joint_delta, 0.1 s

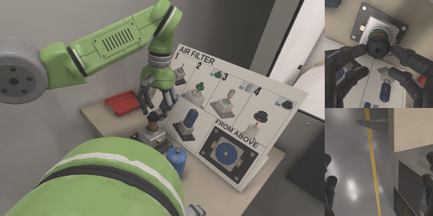R joints -13 -43 67 90 142 115 142, 442 -117 997, 34 8 -94, 92 21 34, 126, tips 18 -74 147, 18 74 147, -18 74 147, -18 -74 147. L joints 4 8 49 53 123 145 69, 564 229 1004, 0 0 -100, -64 77 0, 31, tips 19 24 146, 18 -23 147, -18 -22 146, -18 22 146. Torso joints 819. Base. Camera 360 -178 1338, 40 71 -58, 90 -43 8

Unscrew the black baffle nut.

Rt500500500i500500500m500500500r500500500 L490497535451524467255499t500499500i500500500m500500500r500500500 B500500500
